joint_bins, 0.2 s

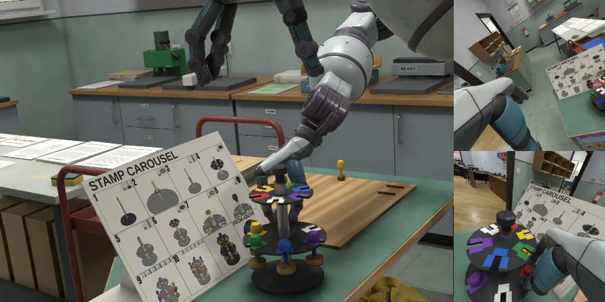R joints 113 21 -113 109 43 -43 98, 636 179 117, -12 32 -94, 94 35 0, 9, tips 22 37 153, 23 77 155, 9 56 79. L joints 32 74 34 111 79 -103 11, 511 605 489, 0 0 -100, -100 0 0, 119, tips 21 14 152, 30 -130 154, 6 -130 154. Torso joints 498. Base. Camera 241 1377 590, 38 -89 -25, -93 -37 -10

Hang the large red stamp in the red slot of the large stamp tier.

135 125 119 118 146 153 100 0 128 128 128 128 128 128 128 128 128 128 128 128 128 128 128 128 255 128 128 128 128 128 128 128 128 128 129 128 128 128
